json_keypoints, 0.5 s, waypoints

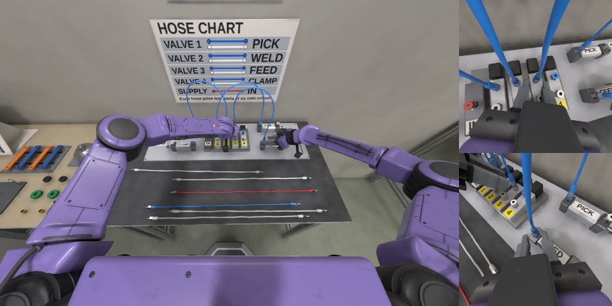R 627 -198 89, 45 56 -70, 78 -63 0, 26. L 684 -18 97, 63 -21 -75, -33 -94 -1, 26. Base. Head 0 54. Camera 124 0 685, 58 0 -81, 0 -100 0
{"right": {"points": [572.6, -265.3, 172.6, 608.6, -184.0, 88.8, 644.6, -212.9, 88.9]}, "left": {"points": [608.4, 7.7, 187.0, 676.6, -39.6, 97.3, 691.6, 3.9, 97.6]}, "base": [0.0, 0.0, 0.000], "head": [0.001, 0.949]}

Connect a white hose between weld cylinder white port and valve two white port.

{"right": {"points": [552.0, -259.7, 224.5, 550.4, -214.3, 111.1, 591.3, -235.8, 111.3]}, "left": {"points": [571.4, 115.8, 237.1, 573.6, 84.9, 119.0, 603.0, 119.7, 119.2]}, "head": [-0.001, 0.948]}
